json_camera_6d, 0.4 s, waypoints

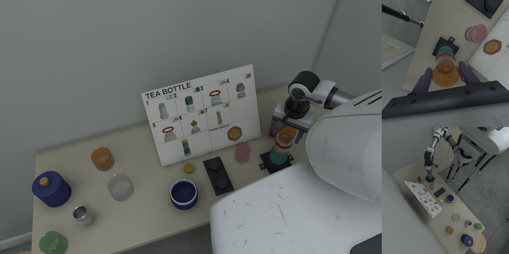R 317 26 928, 6 61 79, -85 -38 36, 65. Base. Camera 951, -6 -61 -79
{"arm": {"position": [0.317, 0.026, 0.928], "rotation": [-0.519, 0.695, -0.497, -0.853, -0.383, 0.356], "gripper": 0.065}, "base": [0.000, 0.000, 0.000]}

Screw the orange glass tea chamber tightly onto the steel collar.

{"arm": {"position": [0.316, 0.026, 0.927], "rotation": [0.368, 0.725, -0.582, -0.928, 0.328, -0.179], "gripper": 0.065}, "base": [0.000, 0.000, 0.000]}
